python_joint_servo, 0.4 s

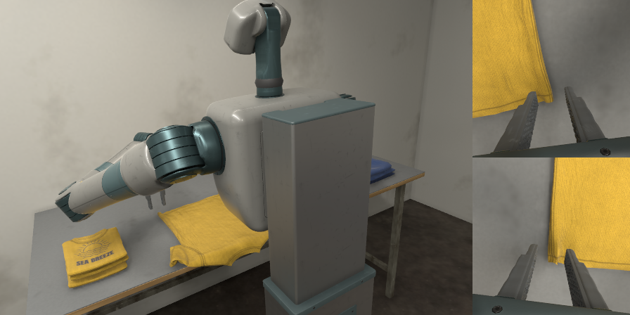R joints 74 28 -83 97 76 -91 67, 614 -113 72, 0 0 -100, 0 100 0, 42. L joints 58 33 -60 101 66 -105 57, 605 192 72, 0 0 -100, 0 100 0, 42. Torso joints 723. Base. Camera -587 432 665, 84 -43 -34, -48 -87 -8
right.servo_j([1.298, 0.490, -1.453, 1.685, 1.323, -1.583, 1.176])
right.gripper.move(0.042)
left.servo_j([1.020, 0.584, -1.039, 1.766, 1.144, -1.833, 0.997])
left.gripper.move(0.042)
torso.move(0.723)
base.move(0.000, 0.000, 0.000)

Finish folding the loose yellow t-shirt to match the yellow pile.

right.servo_j([1.252, 0.482, -1.465, 1.638, 1.290, -1.526, 1.142])
left.servo_j([1.013, 0.592, -1.109, 1.729, 1.139, -1.734, 0.986])
torso.move(0.722)
